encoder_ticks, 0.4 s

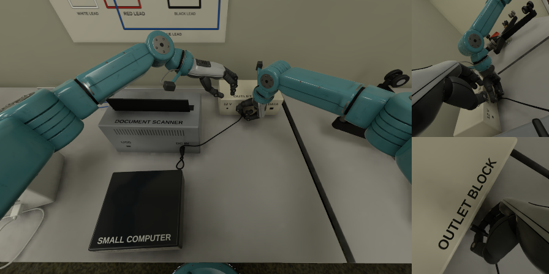R joints 91 26 -89 66 80 -69 144, 664 -131 29, 26 68 -69, -5 -70 -71, 0, tips 17 35 106, 19 55 108, 7 45 63. L joints 88 14 -70 61 109 -53 -49, 627 -46 152, 6 -34 -94, -16 93 -35, 21, tips 18 -50 120, 21 -84 125, 3 -89 125. Torso joints 198. Base. Head 0 52. Camera 191 0 493, 62 0 -79, 0 -100 0
3079,2342,1030,2803,2956,1269,3683,0,17,35,106,19,55,108,7,45,63,3050,2210,1256,2744,3283,1443,1494,21,18,-50,120,21,-84,125,3,-89,125,198,0,0,2048,2048,2640

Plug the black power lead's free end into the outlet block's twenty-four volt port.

3080,2325,1035,2766,2963,1267,3660,0,20,51,97,23,39,97,7,45,63,3050,2208,1256,2739,3285,1441,1490,21,18,-51,120,21,-84,125,3,-89,125,198,0,0,2048,2048,2640
